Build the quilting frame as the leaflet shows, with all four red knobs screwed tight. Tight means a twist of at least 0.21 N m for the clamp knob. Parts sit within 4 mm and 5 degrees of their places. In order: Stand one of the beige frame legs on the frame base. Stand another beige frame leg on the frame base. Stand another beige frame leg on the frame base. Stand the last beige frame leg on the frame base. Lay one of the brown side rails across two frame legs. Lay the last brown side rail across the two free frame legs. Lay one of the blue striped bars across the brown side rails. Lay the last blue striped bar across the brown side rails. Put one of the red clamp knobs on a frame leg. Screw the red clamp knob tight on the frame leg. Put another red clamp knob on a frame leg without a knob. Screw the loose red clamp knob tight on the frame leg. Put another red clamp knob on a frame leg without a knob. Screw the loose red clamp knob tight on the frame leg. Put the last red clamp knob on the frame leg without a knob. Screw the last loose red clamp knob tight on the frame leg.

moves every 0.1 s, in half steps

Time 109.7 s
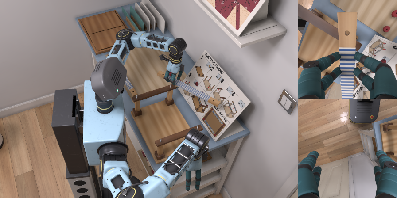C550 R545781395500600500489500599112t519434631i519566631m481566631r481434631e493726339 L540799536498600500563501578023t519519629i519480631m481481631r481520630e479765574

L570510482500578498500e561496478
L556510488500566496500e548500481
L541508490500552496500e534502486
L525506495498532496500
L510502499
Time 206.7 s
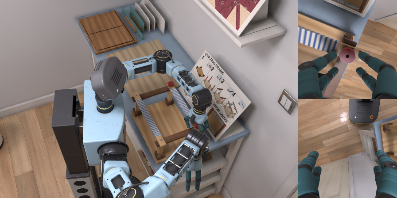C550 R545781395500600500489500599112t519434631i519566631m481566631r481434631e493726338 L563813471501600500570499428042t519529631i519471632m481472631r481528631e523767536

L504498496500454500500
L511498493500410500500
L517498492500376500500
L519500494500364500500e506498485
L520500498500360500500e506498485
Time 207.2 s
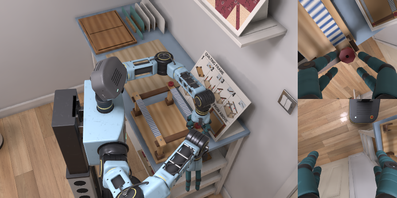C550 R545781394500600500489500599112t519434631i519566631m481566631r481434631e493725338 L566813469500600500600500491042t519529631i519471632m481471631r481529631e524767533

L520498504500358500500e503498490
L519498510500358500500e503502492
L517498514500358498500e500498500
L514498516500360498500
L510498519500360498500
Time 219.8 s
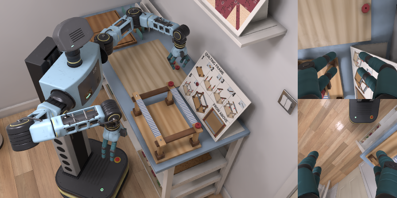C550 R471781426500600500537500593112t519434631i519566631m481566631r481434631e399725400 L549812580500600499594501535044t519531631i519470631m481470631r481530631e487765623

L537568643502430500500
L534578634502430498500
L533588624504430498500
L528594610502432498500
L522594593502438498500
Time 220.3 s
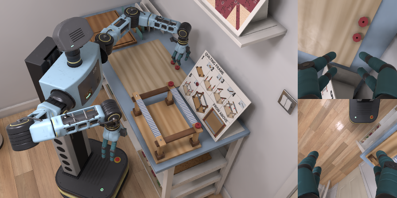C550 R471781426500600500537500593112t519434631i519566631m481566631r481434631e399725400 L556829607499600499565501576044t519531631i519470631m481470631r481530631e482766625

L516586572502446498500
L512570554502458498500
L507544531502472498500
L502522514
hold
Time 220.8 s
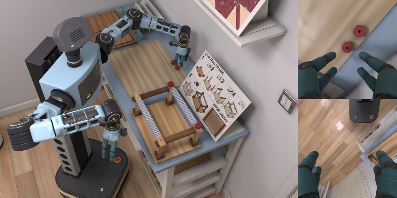C550 R471781426500600500537500593112t519434631i519566631m481566631r481434631e399725400 L558841616499600499545501589044t519531631i519470631m481470631r481530631e484769624

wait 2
L498498498
hold
L498498496
L499498494
hold
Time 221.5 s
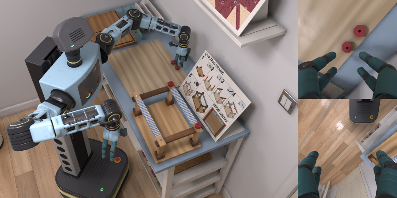C550 R471781426500600500537500593112t519434631i519566631m481566631r481434631e399725400 L559841615500600500545500589044t519531631i519470631m481470631r481530631e484769624

hold
hold
L496514500t499497500i500503500m500503500r500498500
L496530502500498498500t499494498i500509498m500509498r500491498
L496548502500496498500t500497500i500502500m500502500r500498500
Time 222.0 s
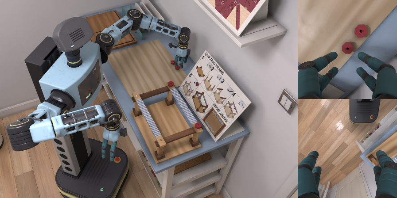C550 R471781426500600500537500593112t519434631i519566631m481566631r481434631e399725400 L559844615500600500544500590036t518527630i519474631m481474630r481526630e485769624

L496554502t500491498i500513497m500512497r500487497
L496552502500496500500t500501501i500498501m500498501r500502501
L496544502m500497501
L498526500
hold
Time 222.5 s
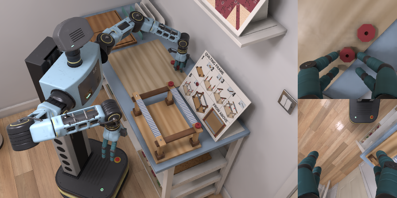C550 R471781426500600500537500593112t519434631i519566631m481566631r481434631e399725400 L558854616500600500542500591037t518527631i519474631m481474631r481526631e487771622

hold
Lt500495500i500505500m500505500r500495500
Lm500505500
Lt500495500i500505500m500505500r500495500
Lt500499500m500501500r500498500
Lt500491497i500513496m500512496r500487496
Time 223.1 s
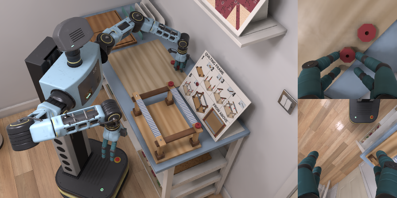C550 R471781426500600500537500593112t519434631i519566631m481566631r481434631e399725400 L558854615500600500542500591028t518522631i519478631m481478631r481522631e487772622

Lt500483494i500525490m500524490r500476490
Lt500479491i500531485m500530486r500470485
Lt500483493i500527487m500518491r500482491
Lt500486495i500523491m500506498r500494498
Lt500490497i500518493m500501500r500499500
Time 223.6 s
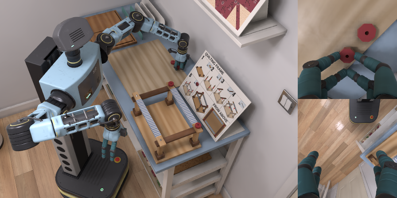C550 R471781426500600500537500593112t519434631i519566631m481566631r481434631e399725400 L558854615500600500542500591023t518519630i519480631m481494625r481505625e487772622

Lt500492499i500515496m500498502r500502502
Lt500494499i500512496m500496502r500504502
L496496500t500495499i500509497m500494502r500506502
L496492500t500496499i500507498m500493502r500507502
L498486500t500497499i500506498m500493502r500507502
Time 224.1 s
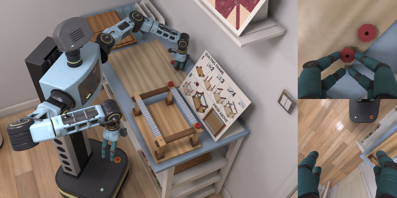C550 R471781426500600500537500593112t519434631i519566631m481566631r481434631e399725400 L558853615500600500542500591025t518521631i519479631m481488628r481511628e486771622

L498468500i500505499r500506502
L498450500m500496502
L498436500t500495499i500508498m500501500r500499500
L496434500t500493498i500512496m500505498r500495498
L498452498m500506498r500494498
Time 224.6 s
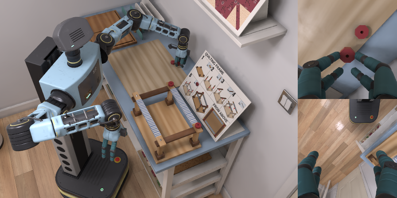C550 R471781426500600500537500593112t519434631i519566631m481566631r481434631e399725400 L558844616500600500543500590025t518521631i519479631m481485629r481515629e484769624

L496474500i500511497m500504499r500496499
Lt500494499i500509498m500500501r500500501
Lt500495499i500508498m500497501r500502501
Lt500496499i500506498m500496501r500504501
L498498498t500497499i500505498m500496501r500504501
L497480494500490500500t500498500i500504499m500496501r500505501
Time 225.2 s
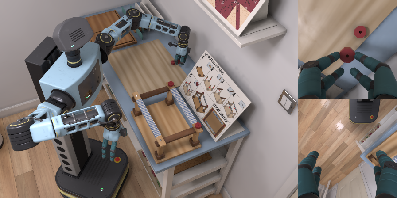C550 R471781426500600500537500593112t519434631i519566631m481566631r481434631e399725400 L558841616500600500542500591025t518521631i519479631m481486629r481513629e484769624

L494446483500472500500m500496501
L488410466500450500500i500505499m500498501r500502501
L482382446500428500500t500497499i500506499r500499500
L474372421500416500500i500505499r500499500
L467376398500410500500r500501500
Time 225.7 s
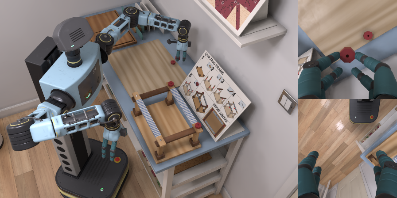C550 R471781426500600500537500593112t519434631i519566631m481566631r481434631e399725400 L556823608501600500507500600026t518521631i519479631m481482631r481516630e481766626

L461392379500412502500i500504499
L456408364500414502500t500498499m500499500
Re502500500 L454424354500418502500e539492476
L452436348500420502500t500496499i500506498m500501499r500498499
L451446344498424502500t500494498i500509497m500505498r500494498
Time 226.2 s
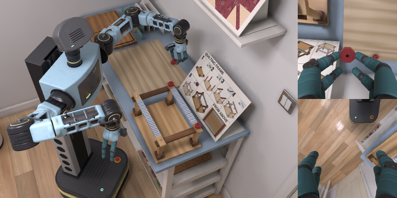C550 R471781426500600500537500593112t519434631i519566631m481566631r481434631e399725400 L548804580501600501448500585026t518521631i519479631m481482630r481518630e486764623

L449458342498426502500t500491498i500513496m500509497r500491497
L447466337498428500500t500491497i500514495m500509497r500491497
L447474337498430500500t500491498i500514496r500494498
L448480335498430500500t500494498i500511497m500501500r500500501e578490412
L448486335498430502500t500495499i500508498m500496502r500504502e575488404
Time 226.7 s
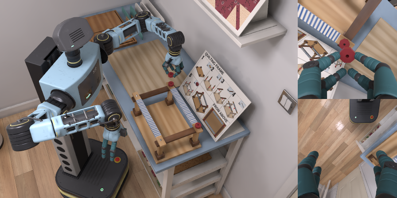C550 R471781426500600500537500593112t519434631i519566631m481566631r481434631e399725400 L538798546501600501412500548025t518520631i519479631m481491627r481509627e501763610

L446492335498430502500t500496499i500507498m500494502r500506502e570482391
L446496335498430500500t500497500i500506499m500494502r500506502
L446500335498430500500t500498500i500505499m500495502r500505502
L446504335498430500500i500504499m500496501r500504501
L446510335496426500500m500497501r500503501
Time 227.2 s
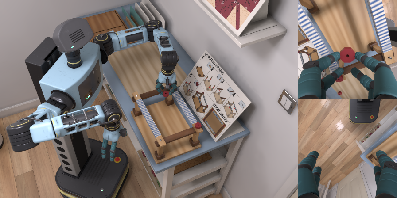C550 R471781426500600500537500593112t519434631i519566631m481566631r481434631e399726400 L527797512500600502400500499026t518521632i519479631m481484630r481516630e514760584

L446514335498424498500i500503499m500497500
L447520337498420498500t500498499r500502500
L447524339498414498500e492492348
L448530345496408498500e480494355
L451534356496402498500t500496499i500507498m500503499r500498499
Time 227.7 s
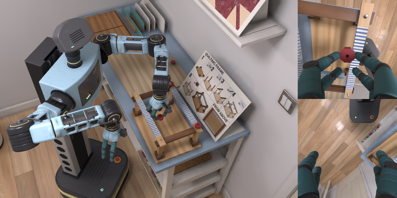C550 R471781425500600500537500593112t519434631i519566631m481566631r481434631e399726400 L517801478499600502418501443026t518521631i519479631m481481630r481518630e515758552

L459536379496406498500t500493498i500512497m500508498r500492498
L468534406496416498500t500490497i500516495m500512496r500488496
L478526439496436498500i500515495m500509497r500490497
L487514468496462498500t500492498i500512496m500503499r500497499
Lt500494498i500509497m500497501r500503501
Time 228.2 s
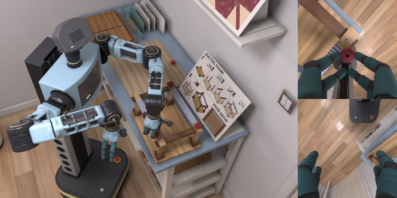C550 R471781425500600500537500593112t519434631i519566631m481566631r481434631e399725400 L511807459500600501460501408024t518521631i519480631m481491627r481508627e510760535

Lt500495499i500507498m500494502r500506502
Lt500496499i500506498m500494502r500507502
L500500502t500497500i500505499m500494502
Li500504499r500504502
hold
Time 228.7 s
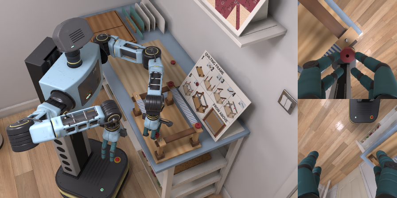C550 R471781425500600500537500593112t519434631i519566631m481566631r481434631e399725400 L511807458500600500462500408026t518521631i519479631m481484630r481515630e509760534

L499500506t500497499r500502501
L499500508t500498499i500504499m500498501r500502500
hold
Li500503499
Lt500497499i500505499m500501500r500499500
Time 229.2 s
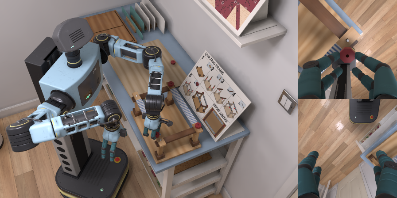C550 R471781425500600500537500593112t519434631i519566631m481566631r481434631e399725400 L511808459500600500462500408026t518521631i519479631m481482631r481518630e510760535

Lt500495499i500508498m500504499r500496499
Lt500494498i500510497m500506498r500494498
Li500509498m500504499r500496499
L506502501t500496499i500507498m500500499r500499500
L517504496t500497500i500506499m500497501r500502501
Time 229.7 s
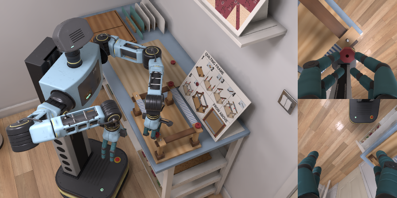C550 R471781425500600500537500593112t519434631i519566631m481566631r481434631e399725400 L511808459500600500462500408025t518520631i519479631m481486629r481513629e510760535

L525508493t500498500i500505499r500503501
L529510491i500504499m500497501r500504501
L523514492m500497501
L515516496
L506516499i500503499
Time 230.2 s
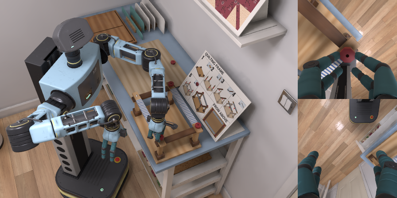C550 R471781425500600500537500593112t519434631i519566631m481566631r481434631e399725400 L516810456500600501462500408026t518521631i519479632m481482631r481517630e509761533

L500514502t500498499r500501500
L498510504m500499500
L498506504i500504499
Lt500496499i500506498m500502499r500498499
Lt500493499i500511497m500508498r500493498
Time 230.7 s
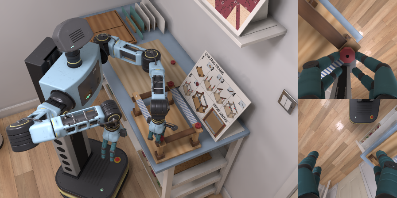C550 R471781425500600500537500593112t519434631i519566631m481566631r481434631e399725400 L516812456500600500462500408026t518521631i519479631m481481631r481518630e509762533

Lt500491497i500515495m500511496r500490496
Lm500509497r500491497
L502500504500514500500t500494499i500510498m500501500r500499500
L505500511500558500500t500496500i500507498m500496502r500504502e503498508
L510500517500604500500t500497499i500506498m500493502r500506502e506500515
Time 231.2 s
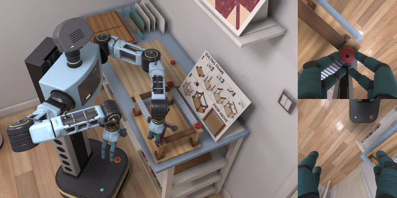C550 R471781425500600500537500593112t519434631i519566631m481566631r481434631e399725400 L517812457500600500453500412025t518521631i519479631m481489628r481511628e509762533

L514500520500634500500i500505499m500494502r500506502e507496513
L518500516500646502500t500498499m500495501e505502513
L521500510500648502500t500497500e502502504
L523500507500648500500t500495499i500509497m500502499r500498499e500500496
L524500501500648500500t500493498i500511496m500506498r500495498
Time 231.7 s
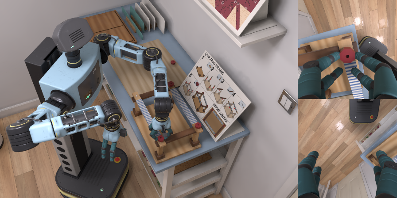C550 R471781425500600500537500593112t519434631i519566631m481566631r481434631e399725400 L520812459500600500401500483026t518521631i519479631m481483630r481516630e510762535

L523500496500650500500t500494498i500510497m500505498
L519500490500650500500t500494499i500508498m500502500r500498500
L517500488500650500500t500495499i500507498m500499501r500501501
L512500483498650500500m500498501r500502501e485494472
Re502498500 L508500481498650500500t500496499i500505499m500497501r500503501
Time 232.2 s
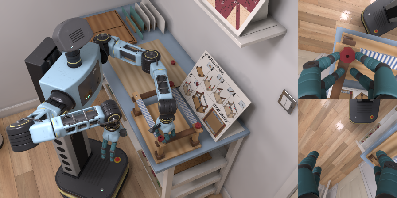C550 R471781425500600500537500593112t519434631i519566631m481566631r481434631e399726400 L525813457499600500448499585025t519521631i519479631m481486629r481513629e508763532

L502498478498648498500t500497499m500497501r500504501
L498498480498648498500i500504499m500496501
L492500479500648498500t500497500i500504499r500503501
L488500481500650498500i500505499m500499500r500501500
L484500484500650500500t500495499i500507498m500502499r500498499
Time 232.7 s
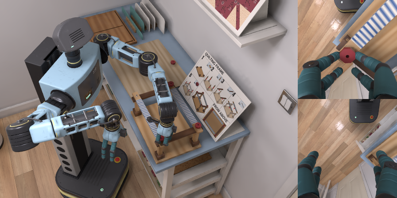C550 R471781425500600500537500593112t519434631i519566631m481566631r481434631e399725400 L525813452500600500542500591026t519521631i519479631m481483630r481517630e505762526

L479500488498650500500r500498499
L477500493500650500500t500496499i500505499m500501500r500499500
L476498497498650500500t500497499m500499501r500501501e498496496
L476498501500648500500i500504499m500498501r500502501
L475498507500648500500t500498499
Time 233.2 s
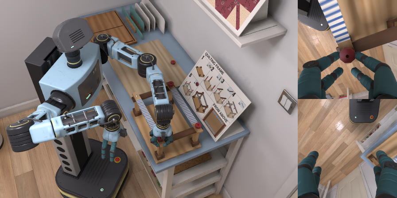C550 R471781425500600500537500593112t519434631i519566631m481566631r481434631e399726400 L521813450500600500600500494026t519521631i519479631m481483630r481516630e504762525

L477498512500648500500i500503499m500498500r500502500
L478500518498648500500i500504499e516502522
L483500522498648500500t500496499i500506498m500501499r500499499e516500522
L485500523500634500500t500497500i500505499e514500522
L492500517500592500500t500499500i500501500m500501500r500499500e507500509
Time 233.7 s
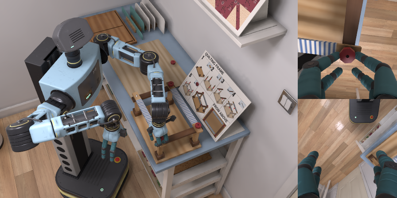C550 R471781425500600500537500593112t519434631i519566631m481566631r481434631e399726400 L517813452500600500551500414026t519521631i519479631m481482630r481517630e507762529

Lt500502500i500498500m500498500r500502500e504500504
Lt500504500i500496500m500495501r500505501
Lt500507500i500493500m500491501r500510501
L498500504500500500500t500506500i500493500m500490501r500510501
Li500495500
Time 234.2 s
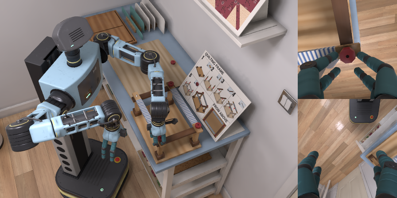C550 R471781425500600500536500593112t519434631i519566631m481566631r481434631e399724400 L516813453500600500524500403038t519528631i519473631m481476631r481524631e507762530

Lr500505500
hold
L500498502
L500498500500486500500
L503498494500442500500
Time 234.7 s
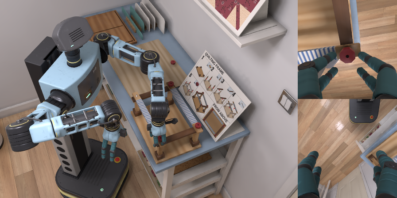C550 R471781425500600500536500593112t519434631i519566631m481566631r481434631e399724400 L516813453500600500528500404042t519529631i519471631m481472631r481529631e507762530

L507498487500396500500
L514498485500364500500
L516498486500352500500e482496478
L519500492500350500500e486494480
L521500496500348498500
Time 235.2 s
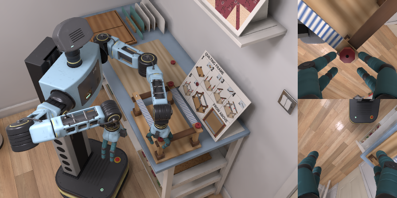C550 R471781425500600500537500593112t519434631i519566631m481566631r481434631e399725400 L520813450500600500595500470042t519529631i519471631m481472631r481529631e504762525

L522498502500348498500
L521498506500348500500
L521498510500350500500
L518500516500350500500e505500507
L516500520500350498500e509498513
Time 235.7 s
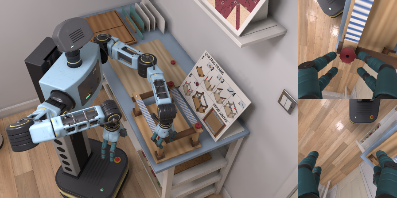C550 R471781425500600500536500593112t519434631i519566631m481566631r481434631e399725400 L524813451500600500570500572042t519529631i519471631m481472631r481529631e504763525

L512498523500350498500e512494519
L507498527500350500500e515500526
L501498526500348500500e515500528
Re502500500 L495500528500348500500e517500526
L491500525500348500500e514500524
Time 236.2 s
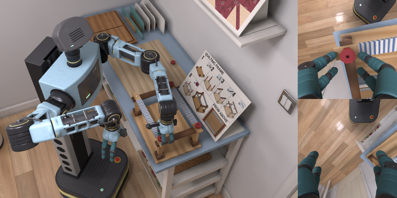C550 R471781425500600500536500593112t519434631i519566631m481566631r481434631e399725400 L525813456500600500468500595042t519529631i519471631m481472631r481529631e507762530

L487498523500350500500e512502521
L482496520498350500500e512500519
L478498516500350500500e508502517
L476498514500348500500e507500513
L475500507500348502500e503502506
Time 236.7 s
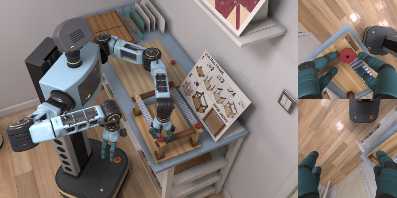C550 R471781425500600500537500593112t519434631i519566631m481566631r481434631e399725400 L521812459500600500401500514042t519529631i519471631m481471631r481529631e510762535

L476500501500348500500
L476500495500348500500
L477500491500348500500e493496487
L481498488500350500500
L485498486500364500500
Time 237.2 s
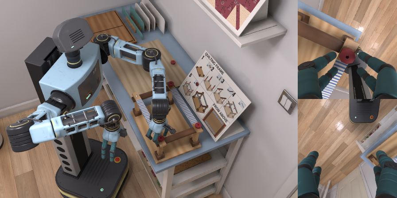C550 R471781425500600500537500593112t519434631i519566631m481566631r481434631e399726400 L517813457500600500443500418042t519529631i519471631m481471631r481529631e509762534

L491496491500408500500
hold
hold
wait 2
L498500502
Lt500497500i500503500m500502500r500498500
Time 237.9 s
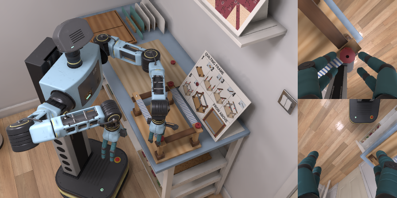C550 R471781425500600500537500593112t519434631i519566631m481566631r481434631e399726400 L516812456500600500469500405042t519529631i519471631m481472631r481529631e508762532

L498500504498508500500t500495500i500506500m500505500r500490500
L499502506498518500500t500495500
L499502506498520500500t500495500i500506500m500505500r500496500
L499502506500516500500t500495500i500506500m500505500r500496500
L501500508500540500500t500497500i500503500m500503500r500499500
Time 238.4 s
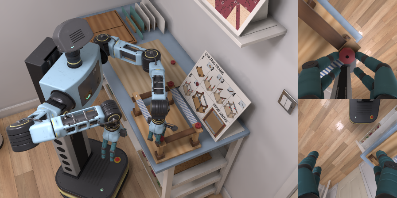C550 R471781425500600500537500593112t519434631i519566631m481566631r481434631e399726400 L516813456500600500460500408029t519522631i519477631m481477631r481521631e509762533

L506500515500582498500t500491497i500515495m500514496r500485496
L512498517500622498500t500484493i500526488m500524489r500475489e507502513
L516498518500642500500t500484493i500527488m500523489r500476489e505498511
L519498514500646500500t500484494i500525489m500515493r500485493e504494504
L521498508500648500500t499487496i500522492m500505499r500494498
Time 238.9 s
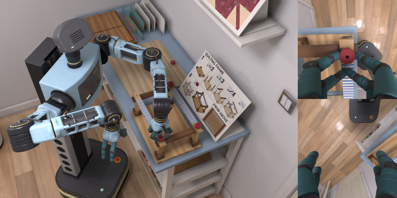C550 R471781425500600500536500593112t519434631i519566631m481566631r481434631e399726400 L520813459500600500403500474024t519519630i519480631m481493626r481505626e510762535

L522496504500648500500t499488497i500520493m500504500r500496499
L522498498500648500500t500489497i500518494m500503500r500498500
L521498494500648500500t500491498i500516495m500501500r500499500
L519498490498648500500t500493498i500512496m500497501r500502501e490496479
L514498485498648500500t500495499i500509498m500495502r500505502e488496481
